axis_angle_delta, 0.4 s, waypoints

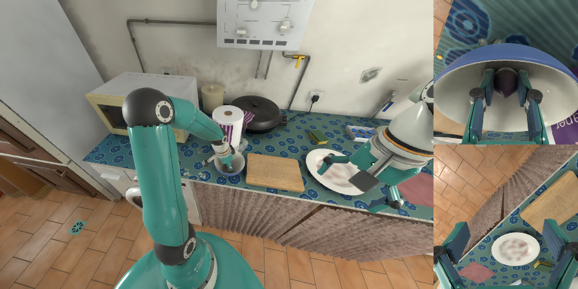R 438 30 315, 0 0 -100, 0 100 0, 96. L 392 381 31, 25 -5 -97, 17 99 0, 31. Camera 106 66 627, 39 57 -72, 83 -56 0

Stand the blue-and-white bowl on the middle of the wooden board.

right position: 0.0 0.0 0.0
left position: 0.0 -0.1 0.0; rotation: 0.97 -0.25 0.01 0.1; gripper: 4.5
